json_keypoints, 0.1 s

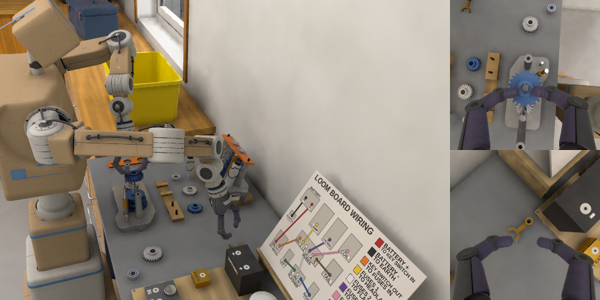R 519 -379 943, 28 -29 -92, -71 -70 0, 36, tips 0 -27 130, 0 26 131. L 269 -78 1022, 5 -42 -91, -99 -13 0, 19, tips 0 19 131, 0 -17 131. Base. Camera 42 -1302 1865, 36 78 -51, 92 -38 7
{"right": {"points": [485.5, -345.3, 1053.1, 539.2, -359.8, 943.1, 498.9, -399.2, 943.1], "thumb": [0.0, -26.6, 130.1], "index": [0.0, 26.3, 130.9]}, "left": {"points": [263.4, -27.8, 1130.8, 249.9, -80.3, 1022.0, 288.9, -75.4, 1021.9], "thumb": [0.0, 18.6, 130.5], "index": [0.0, -17.3, 131.3]}, "base": [0.0, 0.0, 0.000]}

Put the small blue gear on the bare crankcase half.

{"right": {"points": [508.1, -365.3, 1033.4, 559.9, -388.5, 923.9, 514.1, -421.6, 923.8], "thumb": [0.0, -26.5, 130.1], "index": [0.0, 26.6, 131.3]}, "left": {"points": [263.5, -27.7, 1131.4, 257.2, -79.3, 1022.5, 281.5, -76.3, 1022.4], "thumb": [0.0, 3.3, 121.1], "index": [0.0, 6.6, 115.4]}}
